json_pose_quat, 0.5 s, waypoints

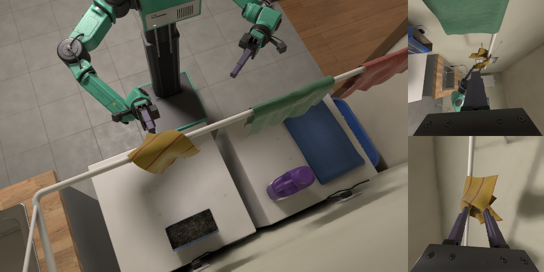R 655 -255 1470, 81 0 58, 58 0 -81, 36. L 562 31 1473, 58 -82 0, 0 0 100, 0. Camera 948 -281 2245, -29 18 -94, 40 92 6
{"right": {"position": [0.655, -0.255, 1.470], "rotation": [0.629, -0.324, 0.324, -0.629], "gripper": 0.036}, "left": {"position": [0.562, 0.031, 1.473], "rotation": [0.674, 0.675, 0.213, 0.214], "gripper": 0.000}}

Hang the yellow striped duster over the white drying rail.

{"right": {"position": [0.649, -0.252, 1.466], "rotation": [0.629, -0.323, 0.323, -0.629]}}
